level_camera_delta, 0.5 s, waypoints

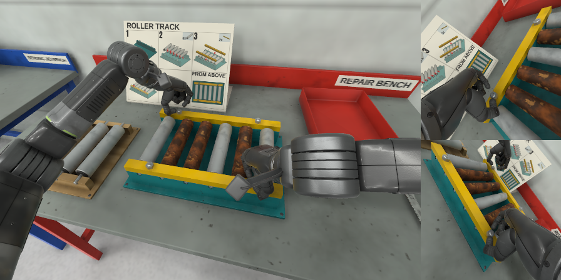R 84 389 241, 0 100 0, -30 0 96, 9, tips 17 30 106, 17 66 108, 6 43 74, -10 40 66, -21 39 60. L -113 378 513, 0 100 0, -68 0 -74, 15, tips 17 -26 107, 17 -68 107, 6 -43 74, -10 -40 66, -21 -39 59. Base. Camera 455, -2 71 70, 100 3 0

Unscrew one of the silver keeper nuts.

R500501500500500500491t500505498i501491497m500500493r500500494l501500495 L500500500500500500501t501500499i500500500m500500500r500500500l500500500
